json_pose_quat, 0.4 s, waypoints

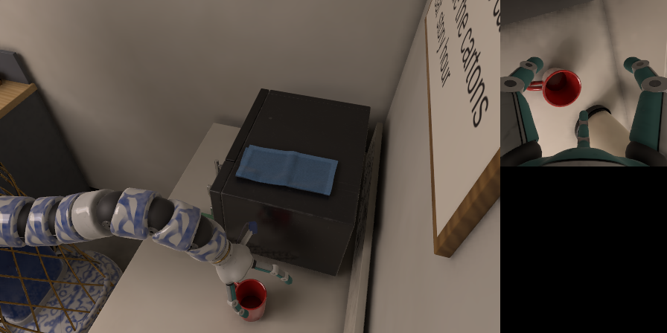R 998 -19 144, 54 9 -84, 56 -78 28, 130, tips 0 -73 147, 63 36 147, -63 37 147. Camera 1097 -371 946, -22 65 -73, 95 30 -1
{"arm": {"position": [0.998, -0.019, 0.144], "rotation": [0.051, 0.900, 0.329, 0.282], "gripper": 0.130, "thumb": [0.000, -0.073, 0.147], "index": [0.063, 0.036, 0.147], "middle": [-0.063, 0.037, 0.147]}}

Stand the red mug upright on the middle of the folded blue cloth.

{"arm": {"position": [0.994, -0.024, 0.084], "rotation": [0.047, 0.901, 0.324, 0.285], "middle": [-0.064, 0.037, 0.147]}}
